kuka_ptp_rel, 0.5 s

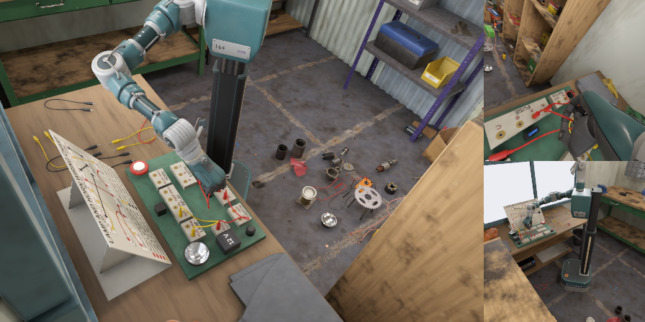R joints 68 26 -82 88 83 -52 -20, 534 75 889, -2 1 -100, 24 97 0, 0, tips 17 42 107, 20 51 108, 6 45 63, -10 42 56, -22 42 51. Torso joints 722. Base. Camera 1211 182 1791, -67 -3 -74, -19 97 14

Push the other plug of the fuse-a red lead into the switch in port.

PTP_REL {A1 0.59, A2 2.31, A3 -0.28, A4 4.70, A5 -5.06, A6 0.80, A7 8.06}
